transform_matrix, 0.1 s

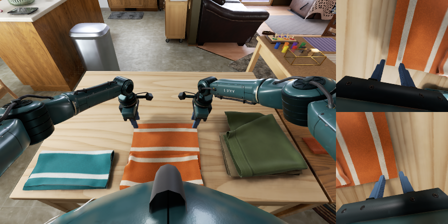R 570 -121 841, 0 12 -99, 100 -1 0, 38. L 570 146 841, 0 -9 -100, -100 2 0, 38. Base. Head 0 48. Camera 108 0 1420, 67 0 -74, 0 -100 0
right matrix: 0.010 1.000 0.002 0.570 0.992 -0.011 0.122 -0.121 0.122 0.001 -0.992 0.841; gripper: 0.038
left matrix: -0.015 -1.000 -0.002 0.570 -0.996 0.015 -0.089 0.146 0.089 0.001 -0.996 0.841; gripper: 0.038
base: 0.000 0.000 0.000
head: 0.001 0.837

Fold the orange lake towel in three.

right matrix: 0.011 1.000 0.003 0.570 0.992 -0.011 0.122 -0.121 0.122 0.002 -0.992 0.830
left matrix: -0.015 -1.000 -0.002 0.570 -0.996 0.016 -0.089 0.145 0.089 0.000 -0.996 0.829
head: 0.002 0.837
